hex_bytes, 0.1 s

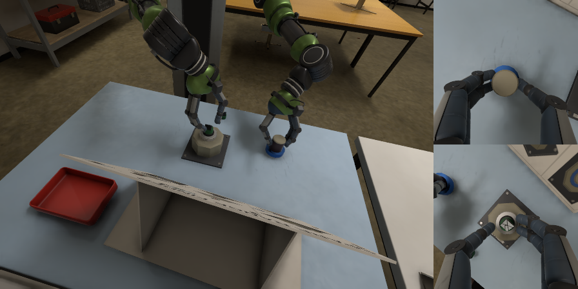R 14 392 427, 19 94 -28, -84 0 -55, 35, tips 0 -27 145, 12 25 147, -12 25 147. L 228 451 426, 4 91 -42, -100 0 -9, 32, tips 0 24 144, 12 -25 146, -12 -24 146. Base. Camera 1316, 7 75 66, 100 -9 0

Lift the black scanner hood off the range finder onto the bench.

7F0801835800800800B888008008008008008008008008007F7801814800800800DCD800800800800800800800800800800800800
